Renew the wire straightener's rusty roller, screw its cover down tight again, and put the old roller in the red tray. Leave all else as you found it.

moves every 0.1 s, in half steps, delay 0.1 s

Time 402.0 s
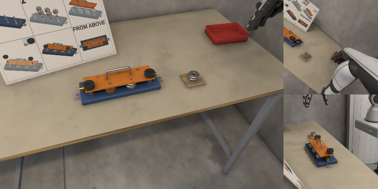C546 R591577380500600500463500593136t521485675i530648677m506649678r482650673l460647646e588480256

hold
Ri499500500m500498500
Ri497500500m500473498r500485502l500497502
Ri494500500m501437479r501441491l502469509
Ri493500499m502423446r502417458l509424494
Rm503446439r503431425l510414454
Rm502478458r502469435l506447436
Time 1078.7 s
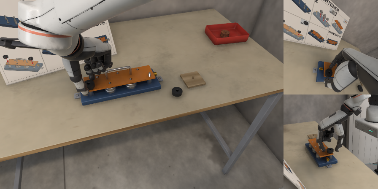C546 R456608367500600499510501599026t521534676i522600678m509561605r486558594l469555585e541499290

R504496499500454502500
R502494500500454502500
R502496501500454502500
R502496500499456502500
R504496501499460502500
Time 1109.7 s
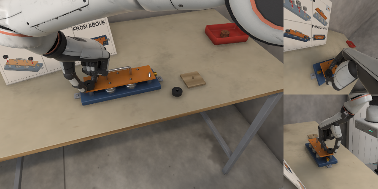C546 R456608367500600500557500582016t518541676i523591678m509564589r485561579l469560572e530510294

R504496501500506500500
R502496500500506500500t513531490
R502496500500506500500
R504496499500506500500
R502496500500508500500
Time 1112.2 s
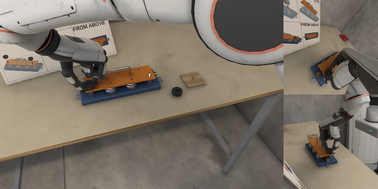C546 R456608367500600500574500567015t525541677i521591677m509564589r485561579l469560572e525517296

R502498501500510500500
R502496501500510500500
R502498501502508500500t507530490
R502498501502508500500
R502496501500506500500
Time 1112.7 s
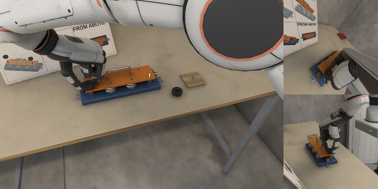C546 R456608367500600501578500562015t524541677i521591677m509564589r485561579l469560572e524519297

R504498501500506500500
R504498501500506500500
R502496501500506500500
R502496501500506500500
R504498501500506500500
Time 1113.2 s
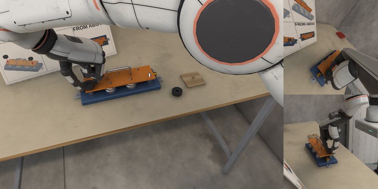C546 R456608368500600500580500559015t523541677i522591678m509564589r485561579l469560572e523521298

R504498501500506500500
R504496501500506500500
R504496501500506500500
R504496501500506500500
R504496499500506500500
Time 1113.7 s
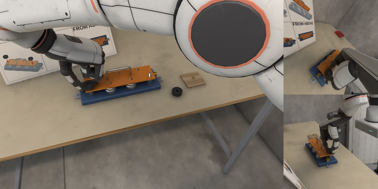C546 R456608368500600500583500556015t522541677i522591678m509564589r485561579l469560572e522522298

R504496499500506500500
R504496501500506500500
R504496501500506500500
R504496499500506500500
R504496499500506500500t509530490
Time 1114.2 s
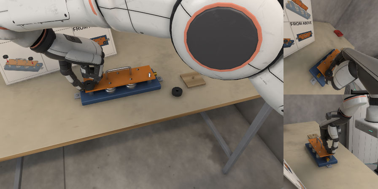C546 R456608368500600500585500553015t522541677i522591678m509564589r485561579l469560572e522523299

R504496499500508502500
hold
R504496499500506500500
R504498499500506500500
R504498499500508500500
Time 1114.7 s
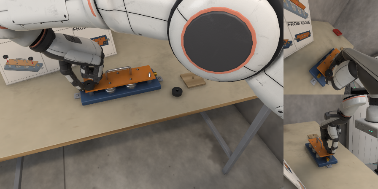C546 R456608368500600500586500550015t521541676i522591678m509564589r485561579l469560572e521524299

R504496499500508500500
R504496499500510500500
R504498499500510500500
R504496499500508500500
hold
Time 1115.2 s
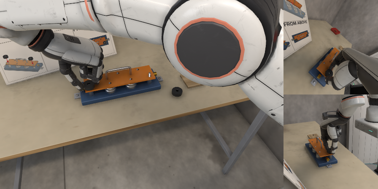C546 R456608368500600501589500545015t520541676i522591678m509564589r485561579l469560572e520527300

hold
R504496499500506500500
R504498499500510500500
R504498499500512500500
R505496497500512500500
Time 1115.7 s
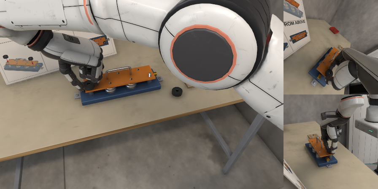C546 R456608368500600501591500542015t519541676i522591678m509564589r485561579l469560572e519529301

R506496499500514500500
R506498499500514502500t512530490
R506498499500512502500
R506498499498510500500
R504498499498508500500
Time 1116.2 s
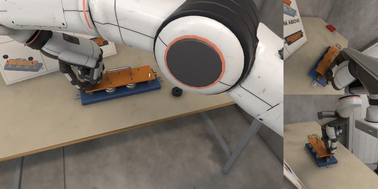C546 R456608368500600501594500533015t519541676i522591678m509564589r485561579l469560572e518532302

Rt514531490
R505498497500504500500
hold
hold
hold
R504498499
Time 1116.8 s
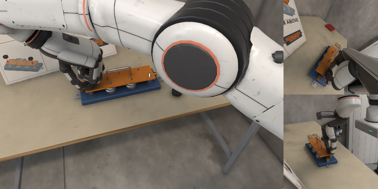C546 R456608368500600501595500532015t520541676i522591678m509564589r485561579l469560572e517534303

hold
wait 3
R506498499
hold
hold
Rt508516496i501487496
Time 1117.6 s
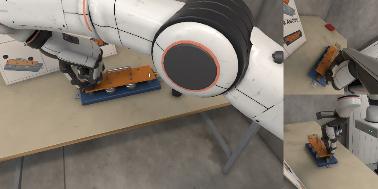C546 R456608368500600501595500532015t520541676i522591678m509564589r485561579l469560572e518534303

Rt499500500i500499500
R506498499t500499500i500501500
Rt501499500i500502500
Rt502499500i500502500
Rt501499500i500503500
Rt502494499i500506500m500499506r500498505l501498504
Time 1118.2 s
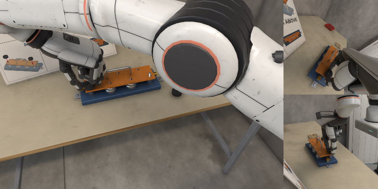C546 R456608368500600500595500531020t519537677i522593678m509564589r485561579l469560572e518534303

Rt502494499i499505500m500499508l500498504
Rt502496500m500500508r500498510l501497508
Rt501500500m500500508r500499507l500499505
Rm500500503r500500505l500500504
Rm499500503r500500503l501500502
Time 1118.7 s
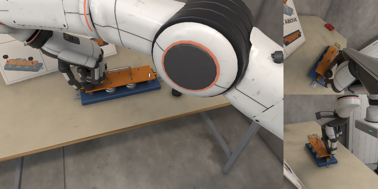C546 R456608368500600500595500531028t521532676i521599678m509563600r486558589l469557580e518534303

Rm499500503r500500503l501500502
Rl501500502
Rm500500503r500499502l500500502
R504492499i500501500
R504484499m500500502l501499501
R504474499l501499501
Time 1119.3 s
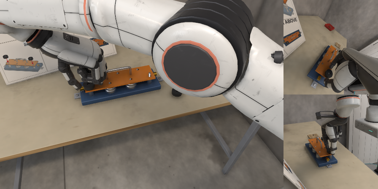C546 R456608368500600500595500531027t521533676i522600678m509562604r486557593l469556584e518534303

R504468499i500499500
R504460499500498500500
R506452499500494500500
R516452500500488500500
R533462500500482500500
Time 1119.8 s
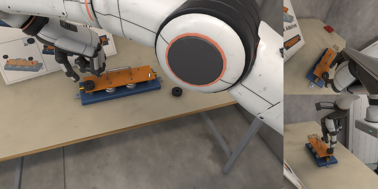C546 R457598368500600500595500533027t521533676i522600678m509562605r486557594l470555584e519531302

R546470501500476500500
R556480502500472500500
R565494504502472500500
R573502504502470500500
R579502502500466500500
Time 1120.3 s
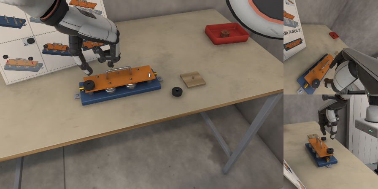C546 R469593369500600500585500553027t521533676i522600678m509562605r486557594l470555584e533508296

R583500503500462498500
R586500505501462498500
R586502505502464500500
R584504505500464500500
R584504505500464500500
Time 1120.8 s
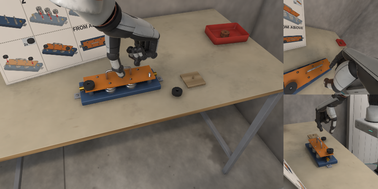C546 R491594370499600500561500579027t521533676i522600678m509562605r486557594l470555584e555490287

R582502506502464500500
R582502506502464500500
R584504505502464500500
R582510504502464500500
R575520503502464500500
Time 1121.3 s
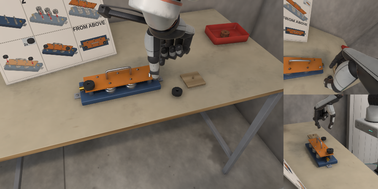C546 R513596371499600500530500595027t521533676i522600678m509562605r486557594l470555584e575482277

R561532503502468500500
R542542504502474500500
R521544501500484500500
R510540499
R508534498
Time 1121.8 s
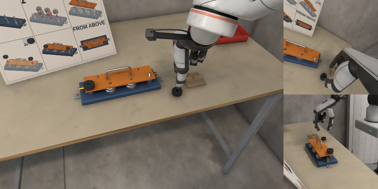C546 R527606371499600500503500600027t521533676i522600678m509562605r486557594l470555584e582481273

R506526499
R504522501
R504516501
R502510501
R502504500
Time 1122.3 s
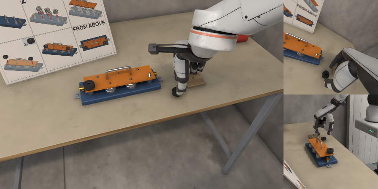C546 R528613371499600500503500600027t521533676i522600678m509562605r486557594l470555584e580481277

hold
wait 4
R500498500
hold
R500500500
hold
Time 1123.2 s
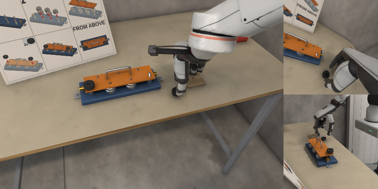C546 R528614372499600500503500600027t521533676i522600678m509562605r486557594l470555584e579481277

hold
R502506500
R502512500
R502518500
R502516500
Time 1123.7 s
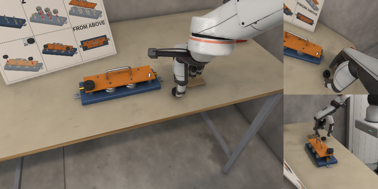C546 R527616372499600500503500600027t521533676i522600678m509562605r486557594l470555584e578482278

R502516500
R502512500
R502510500502498500500
R502506500
R502502500500500500500
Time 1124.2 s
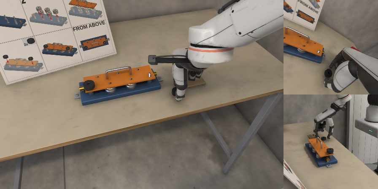C546 R528620372500600500502500600027t521533676i522600678m509562605r486557594l470555584e576482281

R502500500
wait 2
Rt500501500i499498500
Rt500507500i499492500
Rt500511500i500488500
Rt500510501i501488500
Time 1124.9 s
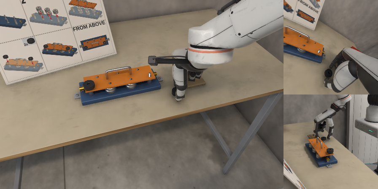C546 R528620372500600500502500600024t521535676i521598678m509562605r486557594l470555584e576483281

Rt500505501i500498500
Rt500500499i500496498
Rt501504497i501493497m500500496r500501496l500501497
Rt501508497i501490497r500500496l501500496
Ri501492498m500500495r500500496l501501496
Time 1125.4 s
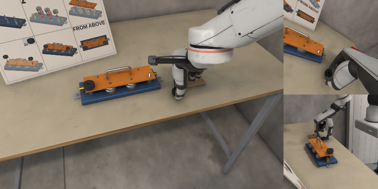C546 R528620372500600500502500600017t521538677i522591678m509562605r486557593l470556584e576483281

Rt501510498m500500495r500500496l501501496
Rr500501496
Rt501509498m500500496r500501496l500501497
Rm500500496r500501496l500501497
hold
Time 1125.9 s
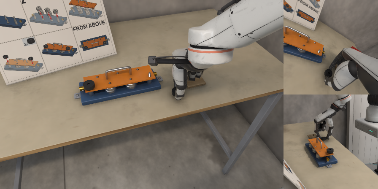C546 R528620372500600500502500600016t521539676i522591678m509563597r486558586l470557578e576483281

Rm500500496r500501496l500501497
Rm500500496l500501497
R500492498
R500484498m500501497r499502498
R501478498
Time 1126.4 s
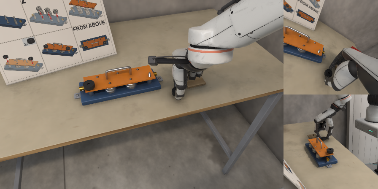C546 R528620372500600500502500600016t521539676i522591678m509563591r486558581l469559573e576483281

R502474500
R502468500500496500500
R500462500500492500500
R500454500500490500500
R498448500500488500500
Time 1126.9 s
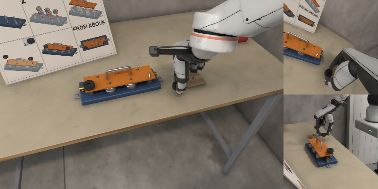C546 R527612372500600501499499600017t521539676i522591678m509564589r485560580l469559573e580481276

R488448503498486500500
R476454510498484500500
R463468518500484500500
R454482522500484500500
R448492522500486500500
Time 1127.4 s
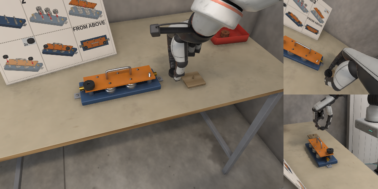C546 R524601373500600500487500599017t521539676i522591678m509564589r485560580l469559573e583480272

R445496520500486502500
R453498518500486502500
R461498516500490502500
R469500514500494502500
R476504510
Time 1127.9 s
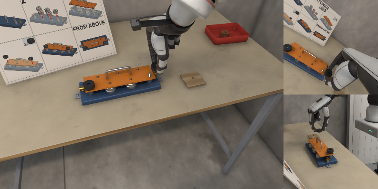C546 R510599379501600500474500597017t521539676i522591678m509564589r485560580l469559573e577482280

R486506508
R493510504
R498510500
R501510498
R504508499
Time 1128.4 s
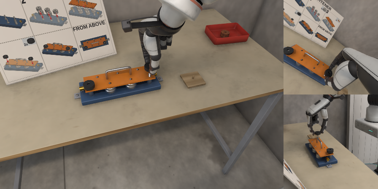C546 R505602381500600500473500596017t521539676i522591678m509564589r485560580l469559573e574483283

R502506500
R502502500
hold
hold
hold
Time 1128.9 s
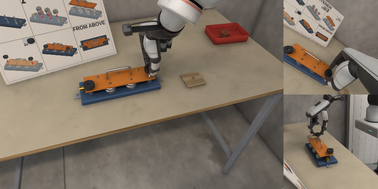C546 R505604381500600500473500596017t521539676i522591678m509564589r485560580l469559573e573484284

hold
R501500498
R501502498
R502502500
R502502500
hold
R502502500
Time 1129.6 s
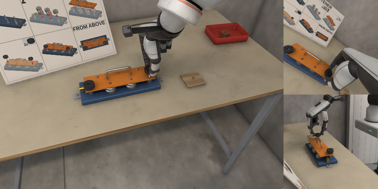C546 R505604381500600500473500596017t521539676i522591678m509564589r485560580l469559573e573484284

hold
R502502500
hold
R501502498
R500502500
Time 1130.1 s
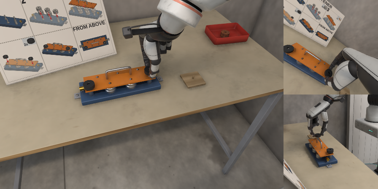C546 R505605381500600500473500596017t521539676i522591678m509564589r485560580l469559573e573484284

R500502500
R502500500
R501500498
R502502500
R502502500
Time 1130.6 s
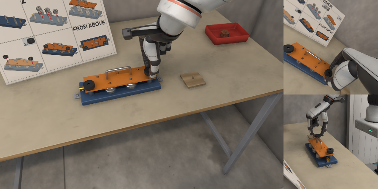C546 R505606381500600500473500596017t521540676i522591678m509564589r485560580l469559573e572484285

R502502500
hold
R501502498
hold
R501502498
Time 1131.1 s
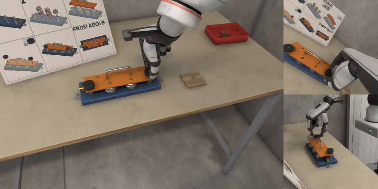C546 R505607382500600500473500596016t521540676i521591678m509564589r485560580l469559573e572484285

hold
R502498500
hold
hold
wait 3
R501498498500504500500
